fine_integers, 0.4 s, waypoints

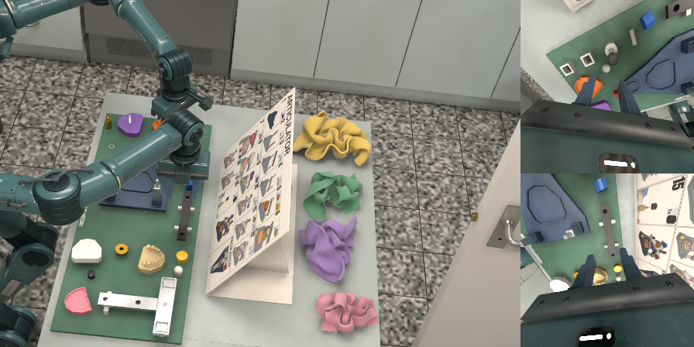R 568 -45 123, 0 0 -100, 100 4 0, 44. L 521 170 97, 0 0 -100, -60 -80 0, 40. Base. Camera 672 -1226 1543, 4 66 -75, 99 6 10
56808,-4494,12312,-21783,-22605,-7,4380,52145,16955,9742,-29816,9899,-7,3995,0,0,0

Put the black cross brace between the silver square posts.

57364,-3670,6659,-22177,-22222,1,4380,52254,16955,7465,-30951,5417,11,3995,-14,-24,3
